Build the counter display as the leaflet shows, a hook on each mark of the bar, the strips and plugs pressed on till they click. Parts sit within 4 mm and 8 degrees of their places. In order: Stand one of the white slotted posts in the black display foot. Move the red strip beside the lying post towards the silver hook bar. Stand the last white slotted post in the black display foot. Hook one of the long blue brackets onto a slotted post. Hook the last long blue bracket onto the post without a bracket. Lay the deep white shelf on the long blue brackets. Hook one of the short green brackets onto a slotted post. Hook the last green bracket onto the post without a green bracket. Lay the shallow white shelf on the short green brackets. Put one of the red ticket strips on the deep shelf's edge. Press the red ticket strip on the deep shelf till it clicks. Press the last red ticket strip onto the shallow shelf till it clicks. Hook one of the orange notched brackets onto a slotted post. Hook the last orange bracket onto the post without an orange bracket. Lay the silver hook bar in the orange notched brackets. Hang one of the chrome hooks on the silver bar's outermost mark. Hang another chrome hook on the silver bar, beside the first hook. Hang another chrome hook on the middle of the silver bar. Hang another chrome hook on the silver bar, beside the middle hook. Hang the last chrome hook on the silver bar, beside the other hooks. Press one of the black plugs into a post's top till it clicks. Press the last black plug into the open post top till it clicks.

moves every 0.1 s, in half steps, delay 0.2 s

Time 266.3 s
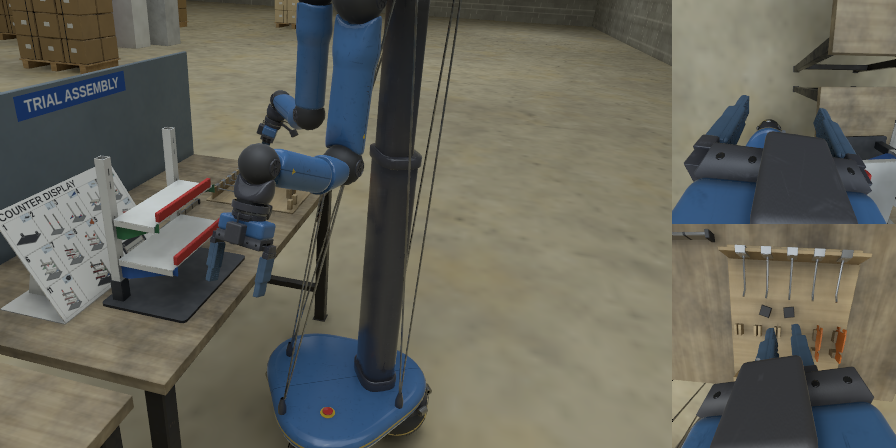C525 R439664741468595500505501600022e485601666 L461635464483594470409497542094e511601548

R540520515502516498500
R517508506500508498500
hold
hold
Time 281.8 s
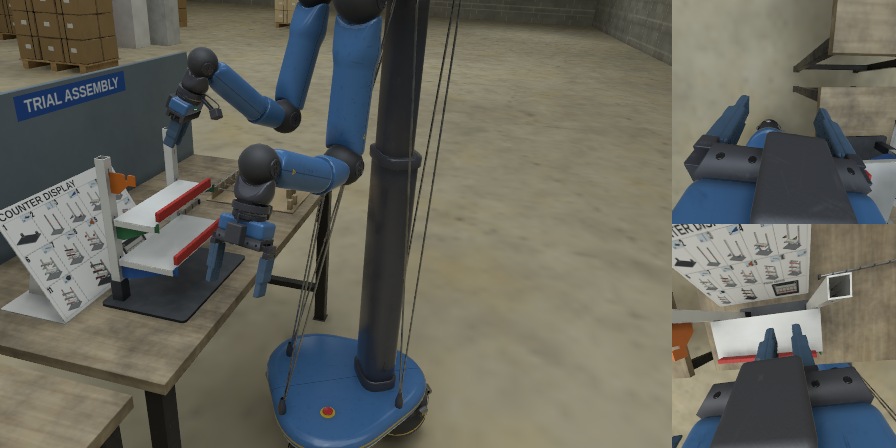C525 R399607596458591503521506598023e468597639 L462635463483594470409497542094e511601548

R529520605498498498500
R531522603500498498500
R529526605500498498500
R525532604500498498500
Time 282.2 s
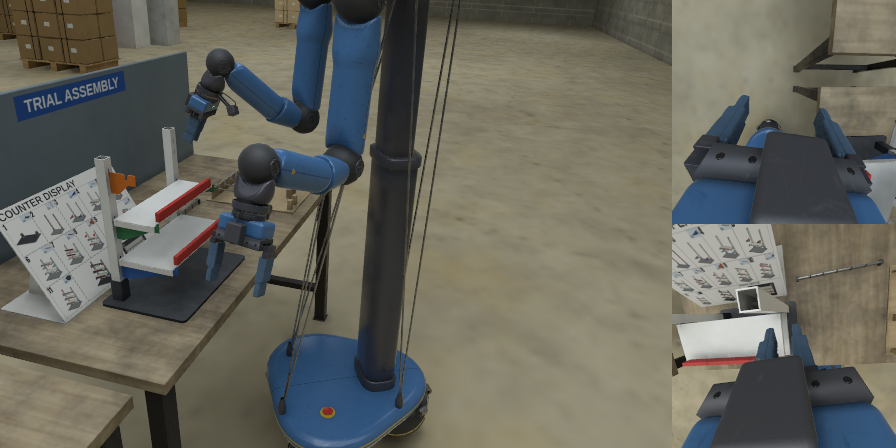C525 R405611619459591501519507598023e482601655 L461635464483594470409497542094e511601548

R519538603501498496500
R513542601499496494500
R506552594499496494500
R499564587501498494500
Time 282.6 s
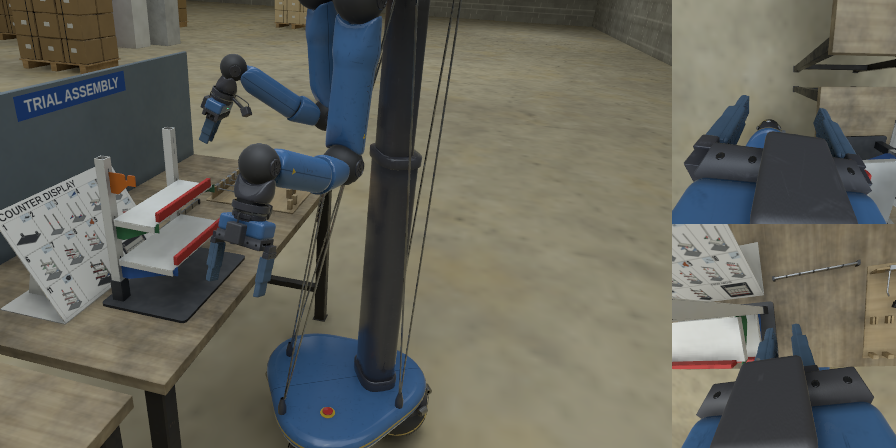C525 R410619642462592499517508598023e499600664 L462635464483594470409497542094e511601548

R490574581501498492500
R482578574499498492500
R479570556499498492500
R479554538501498494500
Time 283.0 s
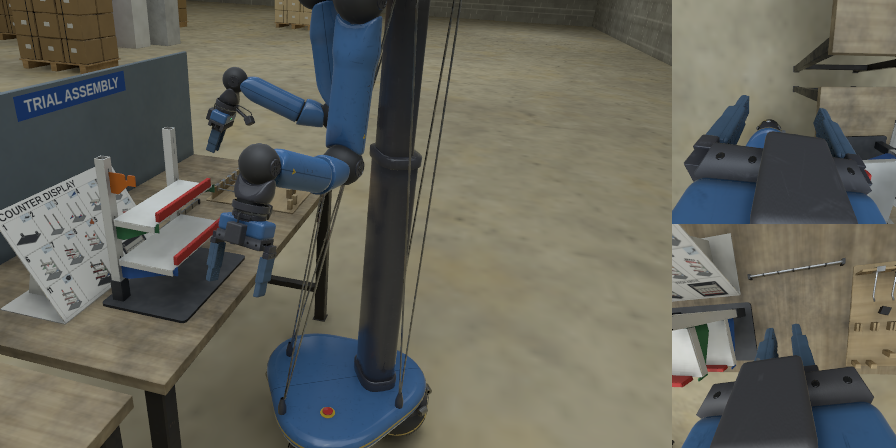C525 R408636662468595497515508599023e505600658 L462635463483594470409497542094e511601548

R487530521
hold
hold
hold
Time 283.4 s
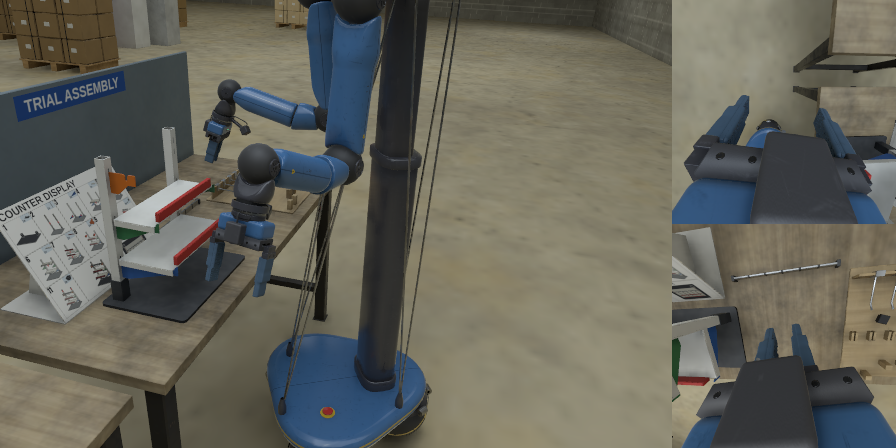C525 R405643668470595496514508599023e501600657 L461635464483594470409497542094e511601548

hold
B494499500
B483496500
B470493500
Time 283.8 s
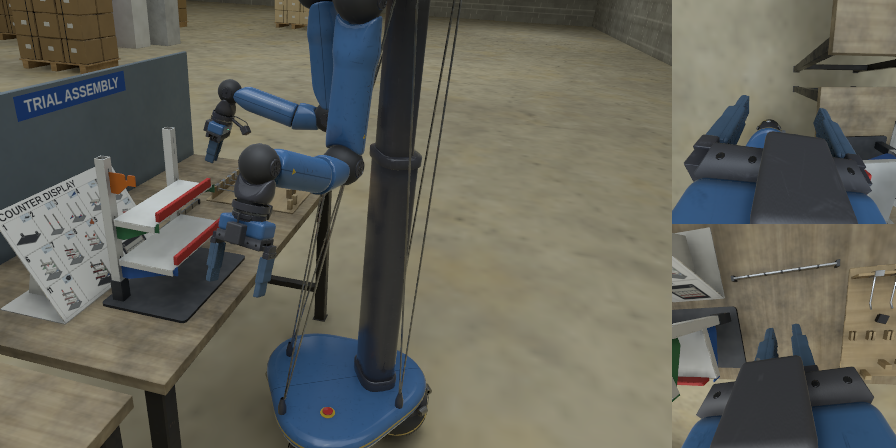C525 R406643668470595497514508599023e501600658 L462635463483594470409497542094e511601548

B459491500
B450489501
B444487501
B440486500
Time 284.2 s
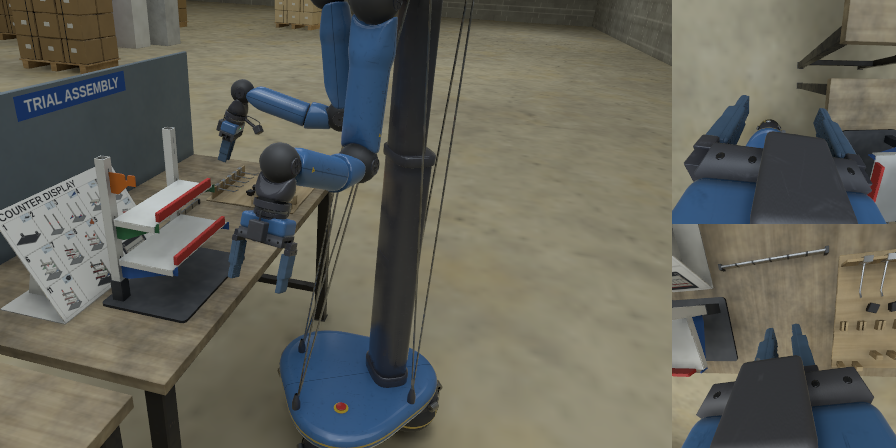C525 R418643674471596497514507599023e512600663 L474636470484594470409498542094e521601553

B440486500
B442487501
B447488501
B455489500
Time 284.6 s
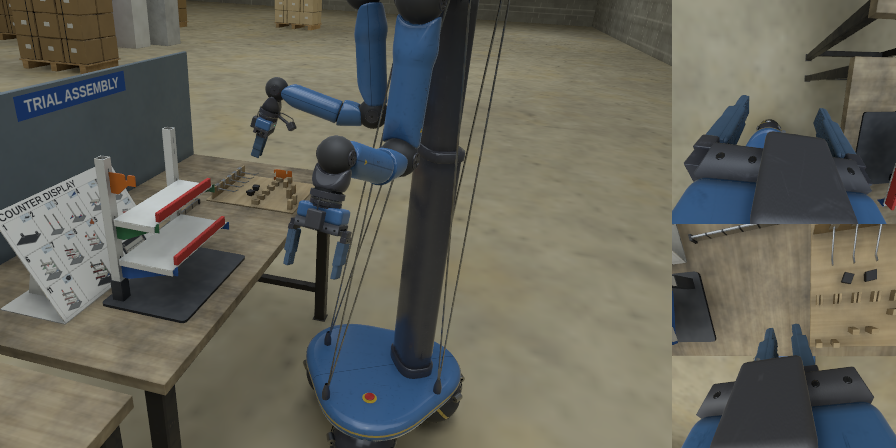C525 R445643688470595497514508599023e541600678 L502635484483594470409497542094e551601569

B465492500
B477495500
B489498500
R491504495
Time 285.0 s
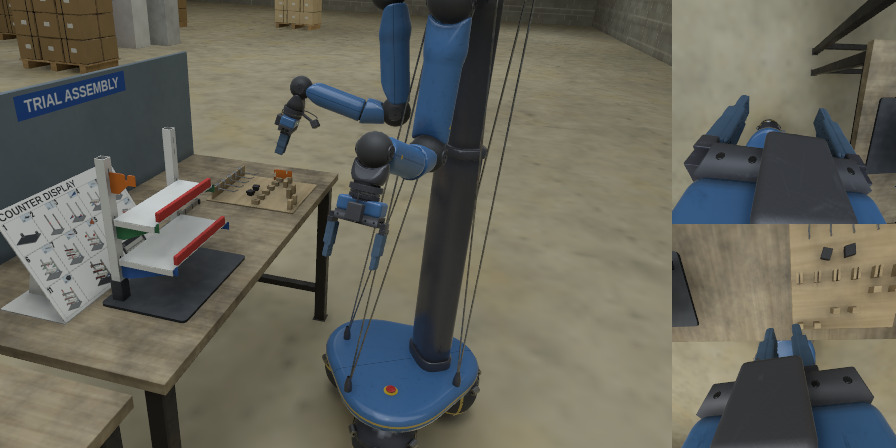C525 R461643697470595496514508599023e556600686 L518634493483594469409497542094e565601576

hold
hold
hold
hold
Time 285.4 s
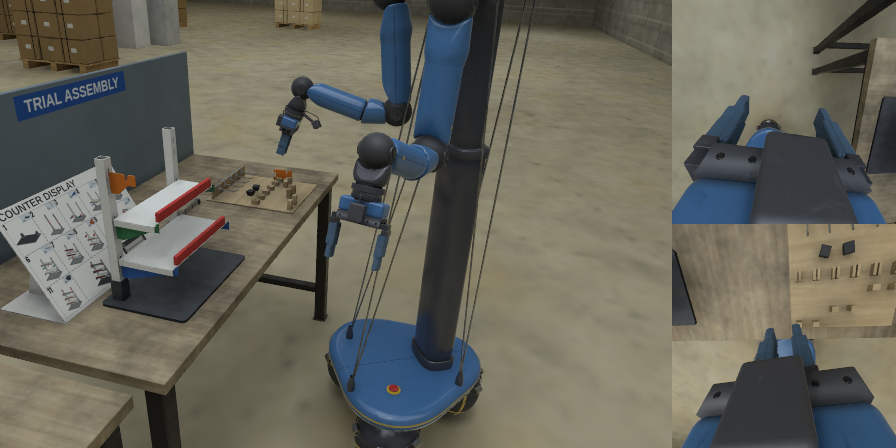C525 R460643696470595497514508599023e556600686 L516636492483594470409497542094e566601577

hold
hold
hold
hold
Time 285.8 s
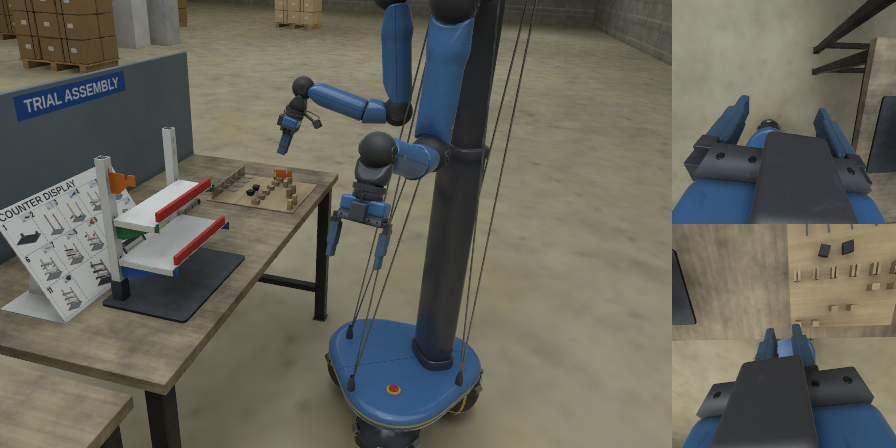C525 R461643696470595497514508599023e556600686 L517635492483594470409497542094e566601577

R487514523500500502500
R476528549499500506500
R471538569501500508500
R470542581503502508500
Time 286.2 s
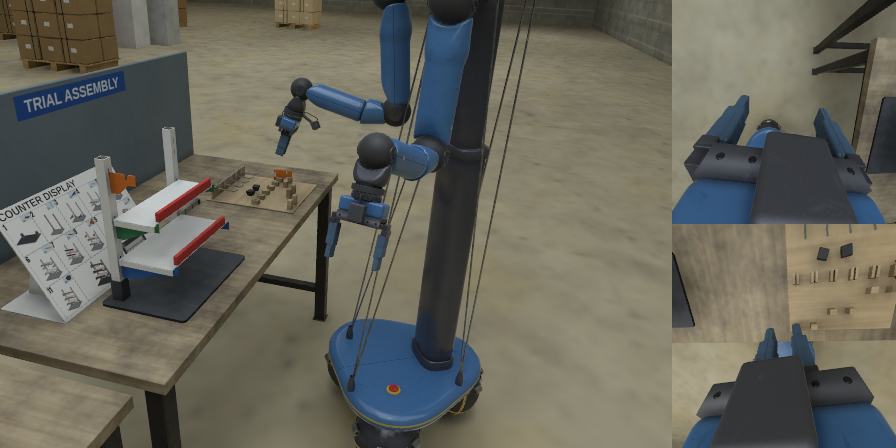C525 R458645699469595497514508599023e555600686 L517635492483594470409497542094e566601577

R472544589503504510500
R478544592505504511500
R486542593505504509500
R492538596507506509500
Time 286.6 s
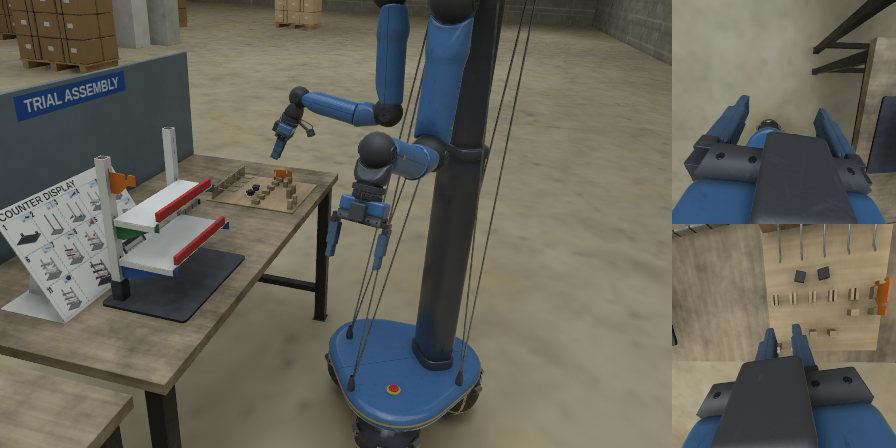C525 R452655717462593498515508599023e549601686 L517635492483594470409497542094e566601577

R497536600507506511500
R503536599507508509500
R514534599509508507500
R520532595511508507500
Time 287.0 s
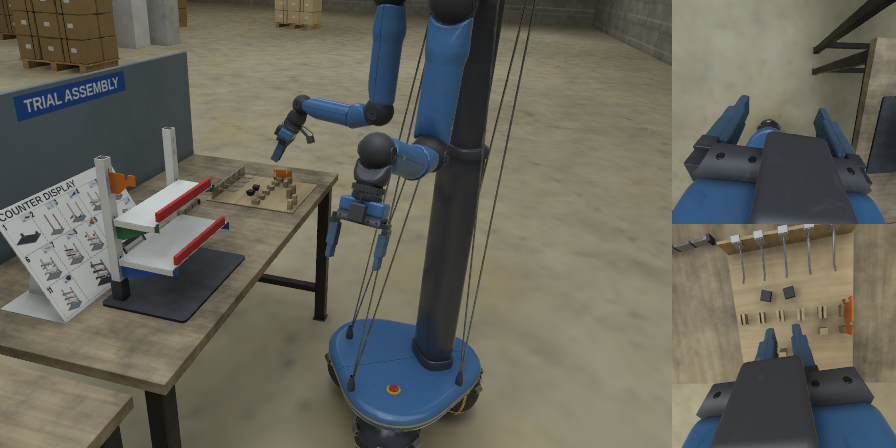C525 R451663739456590503518506598023e542601689 L517635492483594470409497542094e566601577

R522524579509508505500
R519514557506506503500
R510506530504504502500
R503500508
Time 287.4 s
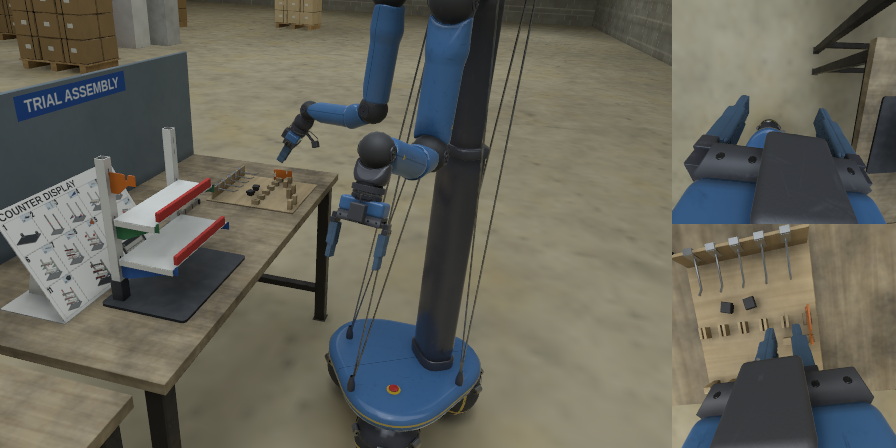C525 R455670758452587511524501597023e537601694 L517635492483594470409497542094e566601577

hold
hold
R500518516
R500536534500502500500
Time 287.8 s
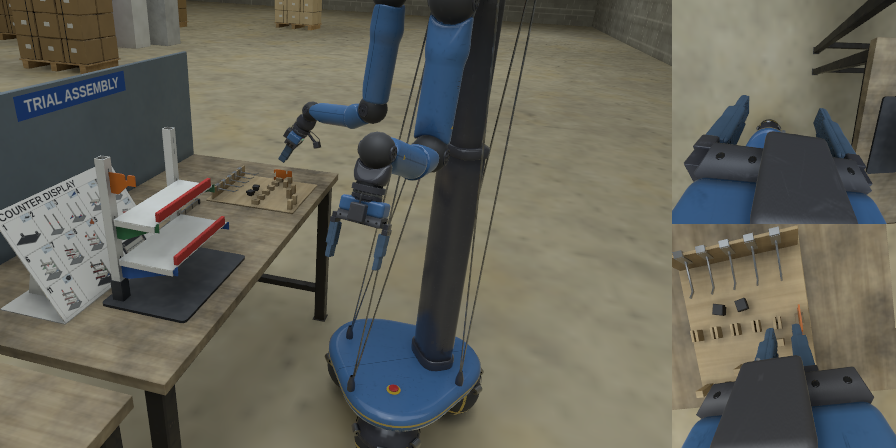C525 R455670760452587512524500597023e537601694 L517635492483594470409497542094e566601577

R497542538
R496540532
R495538520
R495534507
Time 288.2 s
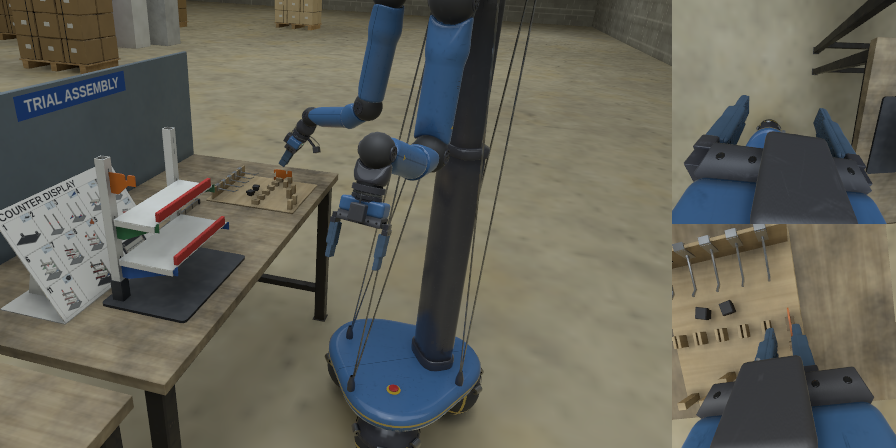C525 R455678766452587513525500597023e533600699 L517635492483594470409497542094e566601577

R496530501
R498526500
R500516500
hold
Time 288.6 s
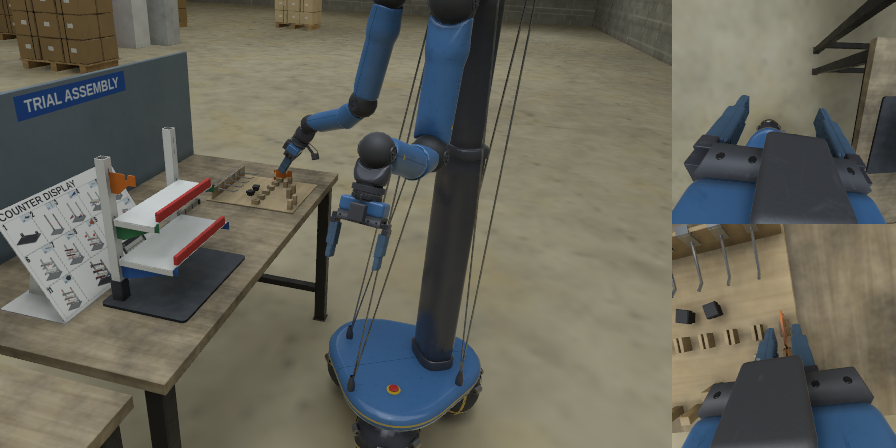C525 R454685768452587513525500597023e529599705 L517635492483594470409497542094e566601577

R500500500
hold
R500500498500500498476
hold
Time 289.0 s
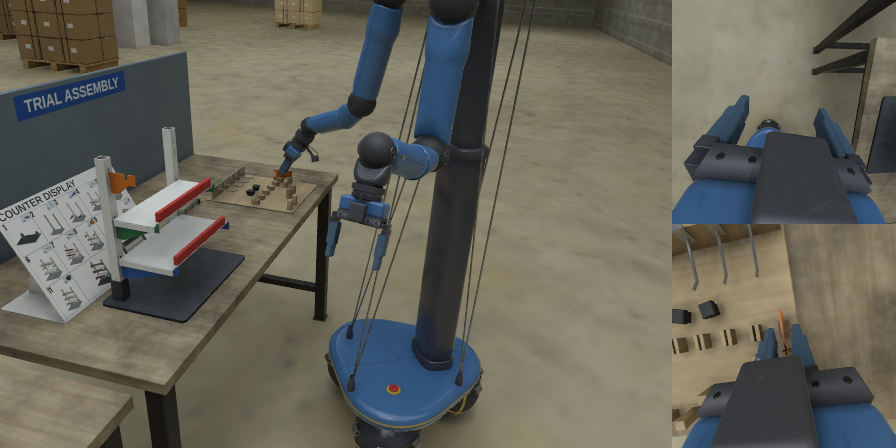C525 R454687768452587513525500597023e528598706 L517635492483594470409497542094e566601577

hold
hold
hold
hold
